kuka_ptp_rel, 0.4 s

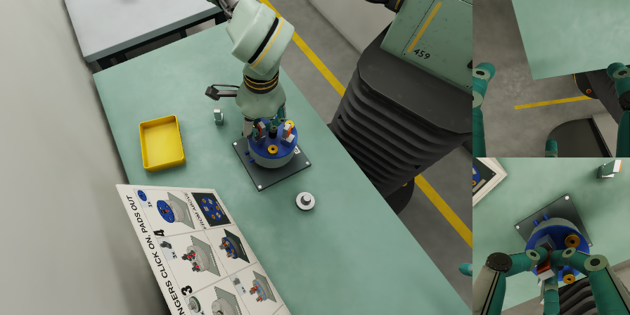R joints 105 42 -90 104 -118 120 12, 479 -207 163, 0 0 -100, -99 -17 0, 7, tips 0 -14 145, 6 4 142, -12 7 144. L joints 121 50 -105 96 -111 120 -86, 487 304 217, 0 0 -100, 0 -100 0, 142, tips 0 82 147, 71 -41 147, -71 -41 147. Torso joints 280. Base. Camera 731 3 689, -28 -34 -90, -68 73 -6

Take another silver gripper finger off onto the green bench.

R: PTP_REL {A1 4.36, A2 0.79, A3 -0.14, A4 -0.34, A5 1.70, A6 3.43, A7 -2.58}
R: GRIP(8.1)
R: SET_thumb({thumb_x 0.0, thumb_y 1.1, thumb_z -1.1})
L: PTP_REL {A1 -0.03, A2 -0.07, A3 -0.01, A4 -0.10, A5 0.00, A6 0.00, A7 -0.03}
